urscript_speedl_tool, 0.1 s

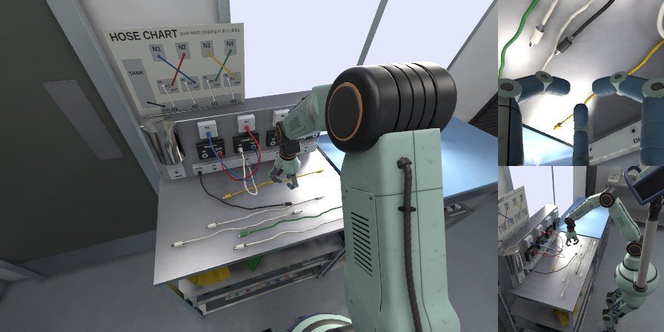R 149 583 494, 9 100 3, -43 1 90, 28, tips 0 -22 133, 19 11 133, -19 11 133. Base. Head -15 45. Camera 696, 0 71 71, 100 0 0

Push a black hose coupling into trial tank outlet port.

speedl(in_tool([0.004, 0.010, 0.056, 0.00, 0.00, 0.00]), a=5)
rq_move(204)
set_thumb([0.000, 0.000, 0.000])
set_index([0.000, 0.000, 0.000])
set_middle([0.000, 0.000, 0.000])
set_base([0.000, 0.000, 0.00])
set_head([0.00, 0.00])
